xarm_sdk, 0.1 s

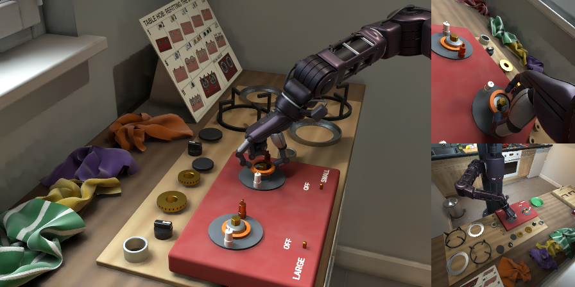R 523 13 80, -10 10 -99, 84 54 -3, 26, tips 13 13 91, 13 66 91, 5 38 53, -8 36 47, -18 35 43. Base. Camera 201 756 586, 44 -76 -49, -87 -50 0
arm.set_servo_cartesian([523.1, 12.8, 80.0, -178.5, -8.1, 122.7])
arm.set_gripper_position(276)
arm.move_thumb(13.2, 13.1, 90.7)
arm.move_index(13.4, 66.2, 91.4)
arm.move_middle(5.2, 37.5, 53.3)
arm.move_ring(-8.1, 35.8, 47.5)
arm.move_little(-18.4, 35.3, 42.9)
base.move(0.0, 0.0, 0.0)

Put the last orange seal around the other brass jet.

arm.set_servo_cartesian([522.1, 13.3, 77.2, -178.1, -9.8, 122.6])
arm.set_gripper_position(117)
arm.move_thumb(13.3, 18.1, 89.7)
arm.move_index(13.2, 61.1, 89.7)
arm.move_middle(5.2, 37.6, 53.2)
arm.move_ring(-8.2, 35.1, 47.8)
arm.move_little(-18.0, 34.5, 43.3)
base.move(0.0, -0.1, 0.0)
